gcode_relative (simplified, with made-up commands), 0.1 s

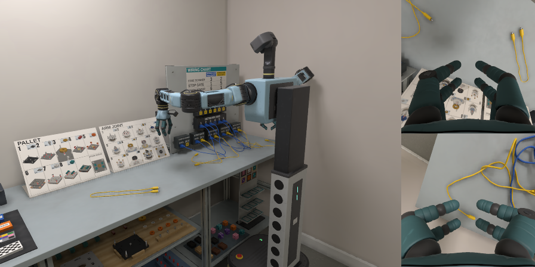R 310 -431 121, 0 0 -100, 84 54 0, 24, tips 19 -20 109, 19 20 109, -19 20 109, -19 -20 109. L 436 453 251, 1 0 -100, -42 91 0, 24, tips 18 20 131, 19 -20 131, -19 -20 131, -19 20 131. Base. Camera -796 1304 626, 71 -66 -25, -68 -73 -2

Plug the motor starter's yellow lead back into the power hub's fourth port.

T1 G91 G1 X3.0 Y-5.8 Z-4.8 A0.2 B0.2 C6.6 S23.9
T2 G91 G1 X0.0 Y0.0 Z0.0 A0.0 B0.0 C0.0 S24.7
